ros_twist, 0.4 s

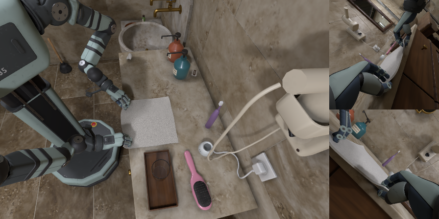R 442 86 9, 28 38 -88, 63 62 47, 1, tips 13 37 102, 18 50 105, 3 51 105, -11 48 102. L 315 219 9, 47 -4 -88, -88 -3 -47, 10, tips 14 -32 103, 19 -54 106, 4 -55 104, -11 -50 102. Camera 698 -86 737, -24 48 -84, 84 54 7

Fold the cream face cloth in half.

right_twist: {linear: {x: 0.012, y: 0.010, z: 0.037}, angular: {x: 0.00, y: 0.00, z: 0.00}}
right_gripper: {position: 0.000}
right_thumb: {thumb_x: 0.000, thumb_y: 0.000, thumb_z: 0.000}
right_index: {index_x: 0.000, index_y: 0.000, index_z: 0.000}
right_middle: {middle_x: 0.000, middle_y: 0.000, middle_z: 0.000}
right_ring: {ring_x: 0.000, ring_y: 0.000, ring_z: 0.000}
left_twist: {linear: {x: 0.011, y: 0.011, z: 0.035}, angular: {x: 0.00, y: 0.00, z: 0.00}}
left_gripper: {position: 0.000}
left_thumb: {thumb_x: 0.000, thumb_y: -0.002, thumb_z: 0.001}
left_index: {index_x: 0.000, index_y: 0.001, index_z: 0.000}
left_middle: {middle_x: 0.000, middle_y: 0.000, middle_z: 0.000}
left_ring: {ring_x: 0.000, ring_y: 0.000, ring_z: 0.000}
